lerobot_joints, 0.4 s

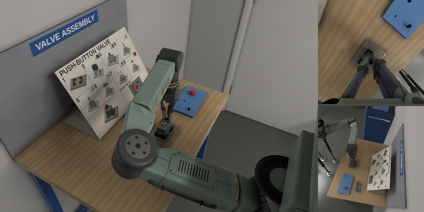R joints -24 107 80 104 71 95 -28, 631 -244 944, 0 0 -100, -82 -57 0, 8. Torso joints 616. Base. Camera 340 411 1628, 33 -67 -67, -88 -47 3
{"j1.pos": -23.8, "j2.pos": 106.8, "j3.pos": 79.6, "j4.pos": 104.5, "j5.pos": 71.4, "j6.pos": 95.4, "j7.pos": -27.8, "grip.pos": 7, "t1.pos": 615.8, "forward.pos": 0.0, "left.pos": 0.0, "turn_left.pos": 0.0}

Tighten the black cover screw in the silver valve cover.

{"j1.pos": -23.0, "j2.pos": 103.4, "j3.pos": 77.2, "j4.pos": 104.9, "j5.pos": 73.9, "j6.pos": 98.5, "j7.pos": 1.7, "grip.pos": 19, "t1.pos": 616.7, "forward.pos": 0.0, "left.pos": 0.0, "turn_left.pos": 0.0}
